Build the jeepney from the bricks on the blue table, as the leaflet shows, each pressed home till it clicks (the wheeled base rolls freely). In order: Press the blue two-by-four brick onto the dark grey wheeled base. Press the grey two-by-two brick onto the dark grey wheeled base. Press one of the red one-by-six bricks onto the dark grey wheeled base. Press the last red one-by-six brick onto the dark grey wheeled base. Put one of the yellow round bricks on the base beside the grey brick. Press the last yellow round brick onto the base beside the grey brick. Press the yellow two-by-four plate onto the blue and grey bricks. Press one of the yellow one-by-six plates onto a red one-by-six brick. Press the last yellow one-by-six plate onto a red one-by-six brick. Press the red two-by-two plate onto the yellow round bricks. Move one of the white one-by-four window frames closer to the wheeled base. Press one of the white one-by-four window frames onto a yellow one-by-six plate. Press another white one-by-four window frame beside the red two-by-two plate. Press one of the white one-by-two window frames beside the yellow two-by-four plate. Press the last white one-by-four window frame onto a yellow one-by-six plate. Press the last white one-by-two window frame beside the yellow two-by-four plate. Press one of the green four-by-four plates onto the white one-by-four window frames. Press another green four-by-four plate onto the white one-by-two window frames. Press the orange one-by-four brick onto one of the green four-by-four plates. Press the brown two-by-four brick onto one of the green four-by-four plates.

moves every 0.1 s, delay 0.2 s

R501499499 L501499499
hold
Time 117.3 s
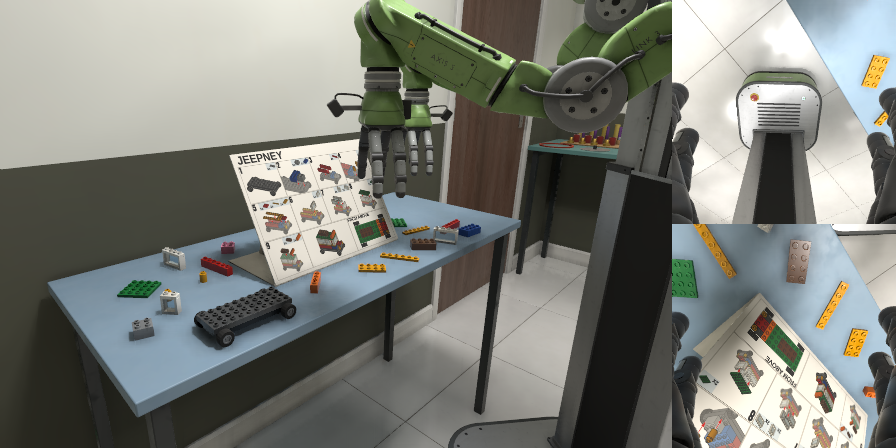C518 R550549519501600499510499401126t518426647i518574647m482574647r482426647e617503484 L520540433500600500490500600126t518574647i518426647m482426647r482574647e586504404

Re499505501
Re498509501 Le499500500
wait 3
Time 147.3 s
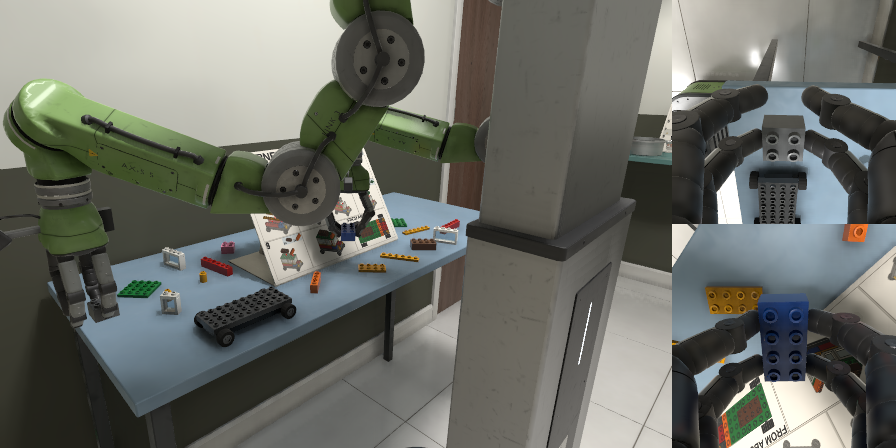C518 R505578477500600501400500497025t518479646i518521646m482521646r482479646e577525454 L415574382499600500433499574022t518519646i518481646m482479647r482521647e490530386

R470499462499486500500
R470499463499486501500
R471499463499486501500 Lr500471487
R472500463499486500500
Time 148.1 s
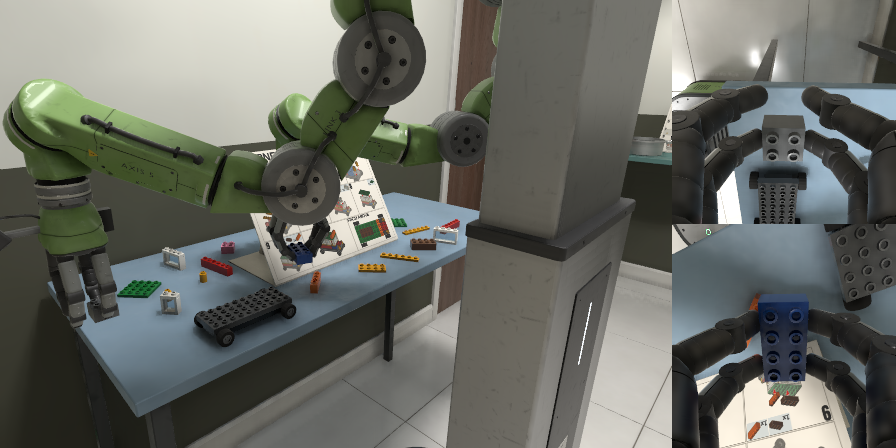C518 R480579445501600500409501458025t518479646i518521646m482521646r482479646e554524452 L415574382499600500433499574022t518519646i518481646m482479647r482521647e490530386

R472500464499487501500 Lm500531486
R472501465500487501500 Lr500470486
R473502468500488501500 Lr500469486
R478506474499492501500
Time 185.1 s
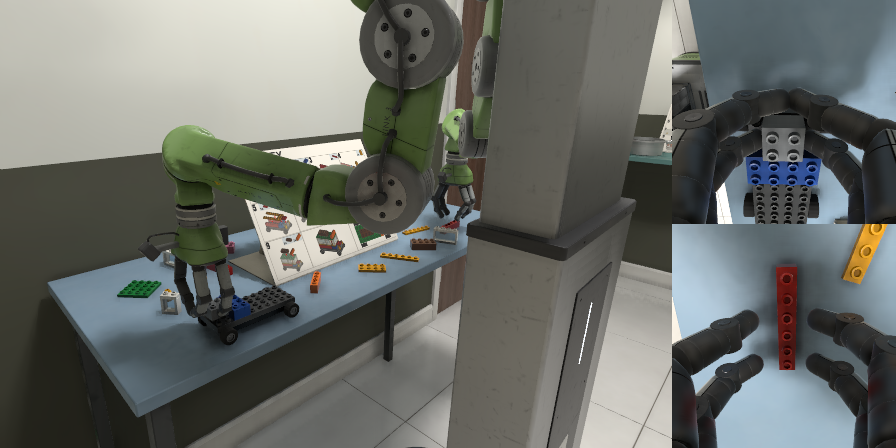C518 R587591551500600500425500566032t518476647i518524647m482524646r482476647e578525475 L446590409499600499433500574000t518509642i518497640m482479647r482521647e518532381

L501503498
L501504499
L501505499m500526490
hold
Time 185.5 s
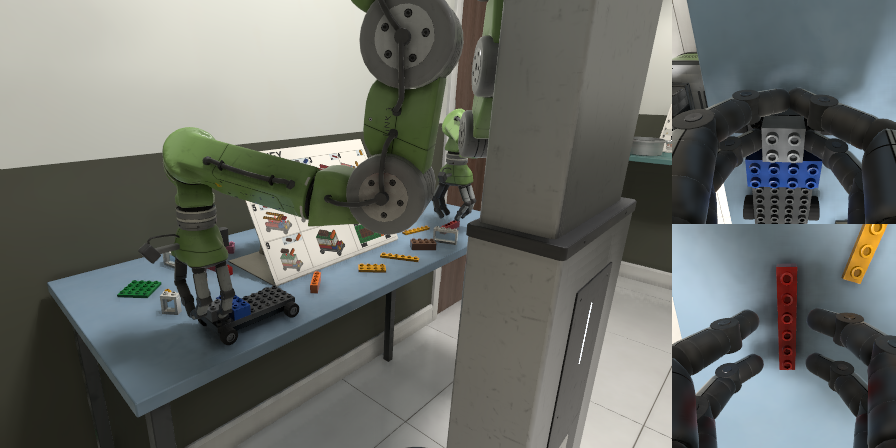C518 R587591551500600500425500566032t518476647i518524647m482524646r482476647e578525475 L446590409498600500433499574000t518509642i518497640m482479646r482520646e518532381

L501506498i500505498
hold
Lr500474490
hold
hold
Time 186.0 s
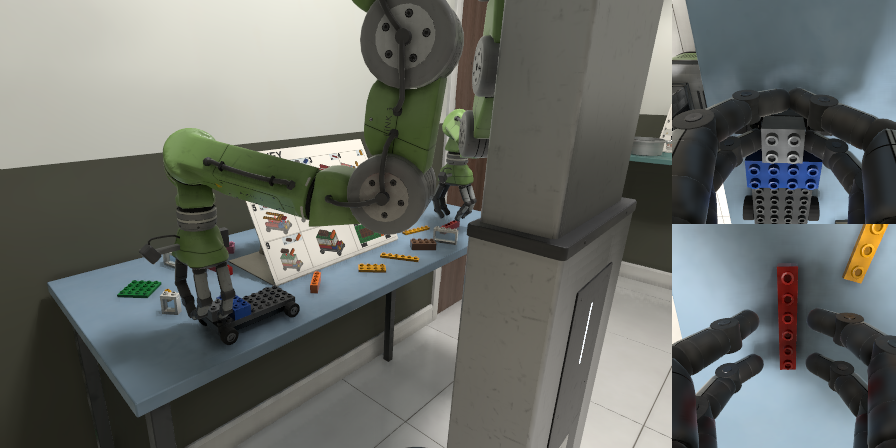C518 R588591551500600500425500566032t518476647i518524647m482524646r482476647e578525475 L446590409498600500433499574000t518509642i518497640m482479646r482520646e518532381

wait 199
L501505498
L500504498
L500503498
L500502499
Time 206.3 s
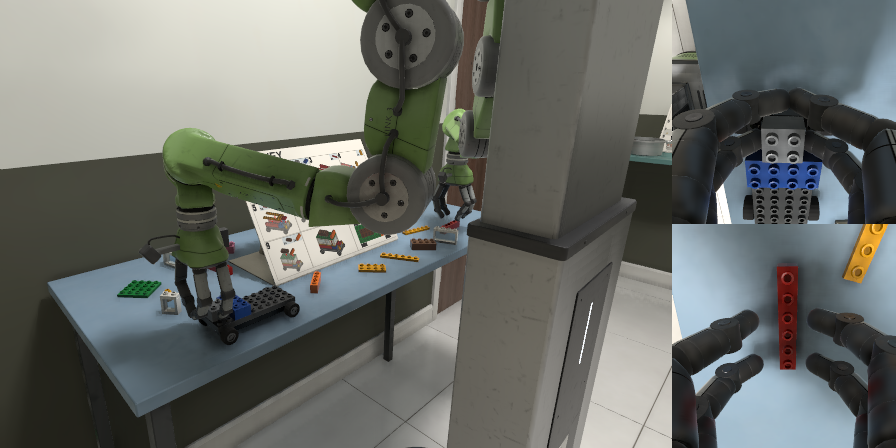C518 R587591551500600500425500566032t518476647i518524647m482524646r482476647e578525475 L446590409499600500433499574000t518509642i518497640m482479646r482520646e518532381

L500501499
L500501499
L500501499t500497498i500504498
Lt500502500i500498501m500519493r500482493
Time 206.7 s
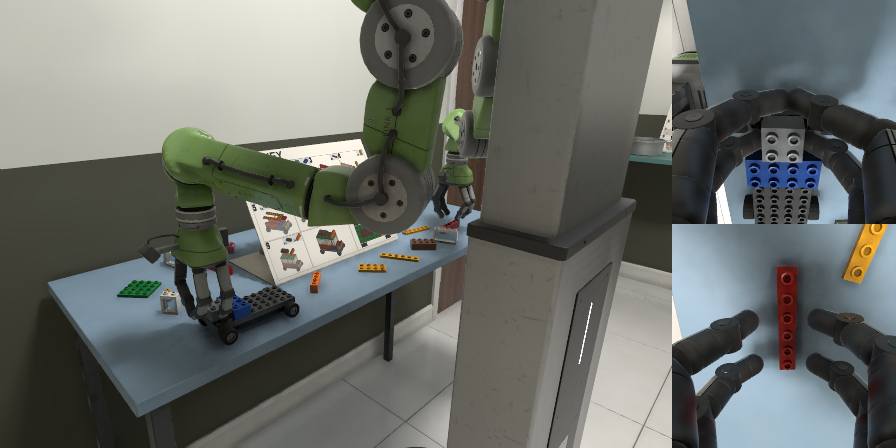C518 R587590551500600500425500566032t518476647i518524647m482524646r482476647e578525475 L446590409499600500433499574000t518509642i518497640m482479647r482520646e518532381

Lt500512503i500485504m500505498r500496498
Lt500518504i500477506m500494500r500506500
Li500478505m500493500r500508500
Lt500509502m500493500r500508501
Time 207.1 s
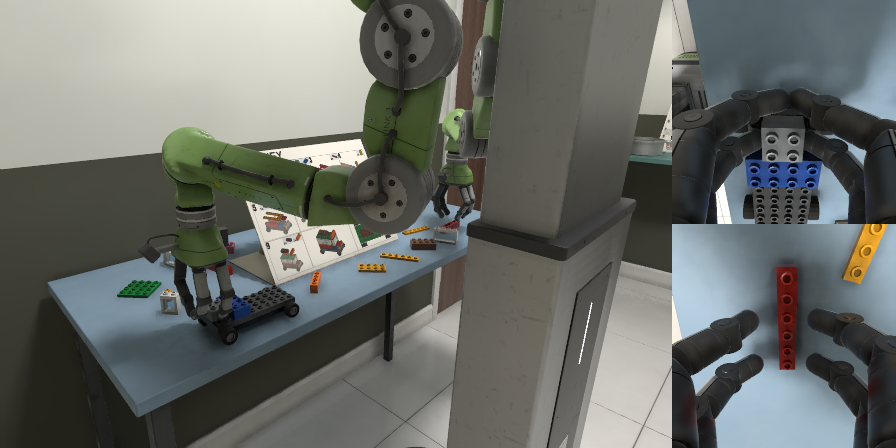C518 R587590551500600500425500566032t518476647i518524647m482524646r482476647e578525475 L446590409499600499433500574009t518515644i518490643m482478647r482521646e518532381

Lm500496500r500505500
Lm500499500r500501500
hold
hold
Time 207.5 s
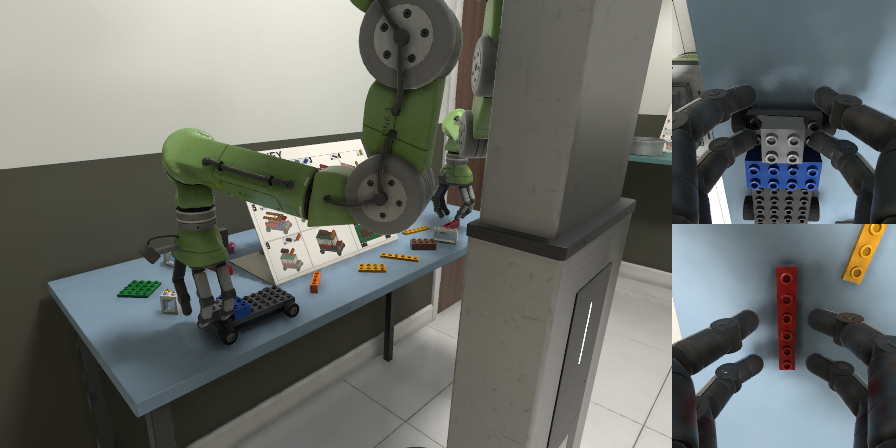C518 R587590551500600500425500566032t518476647i518524647m482524646r482476647e578525475 L446590409499600499433500574039t518528647i518472646m482471647r482529646e518532381

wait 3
L500499499
hold
L500498500
L500497500
L500496499
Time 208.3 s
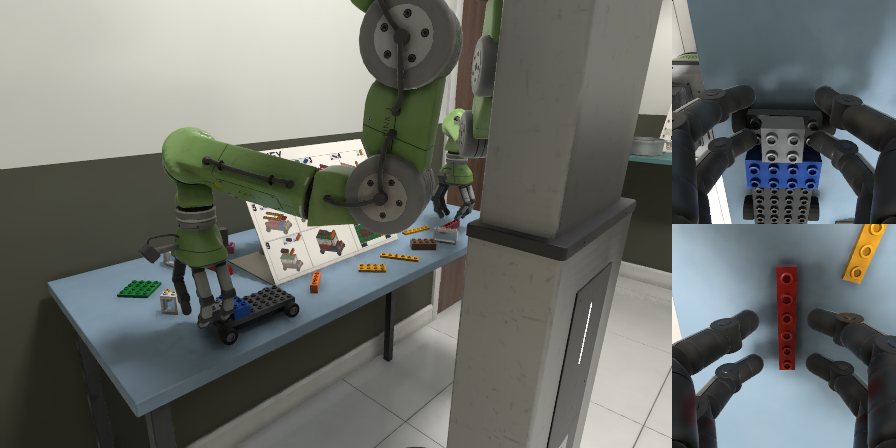C518 R587590551500600500425500566032t518476647i518524647m482524646r482476647e578525475 L446590409499600499433500574039t518528647i518472646m482472647r482528646e518532381

L500496499
L500496499
L501496499
hold
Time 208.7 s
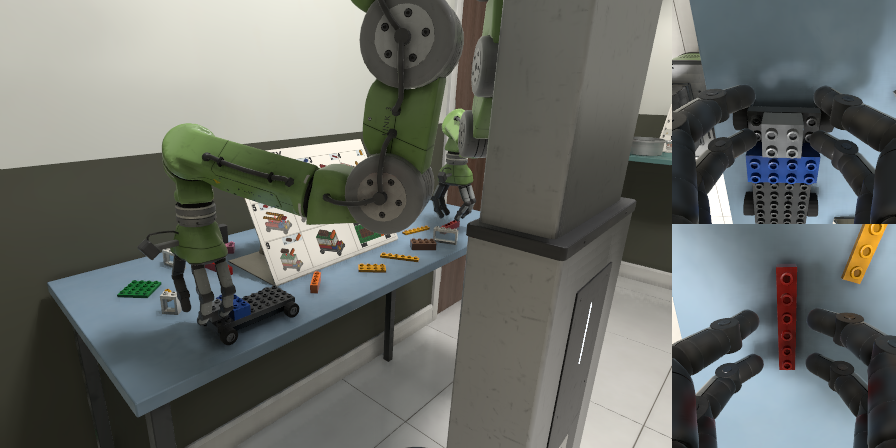C518 R587591551500600500425500566032t518476647i518524647m482524646r482476647e578525475 L446588409498600499433500574039t518528647i518472646m482472647r482528646e518532381

L500499499
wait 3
Lt500494500i500505500m500505500r500495500
hold
Lt500494500m500505500r500495500
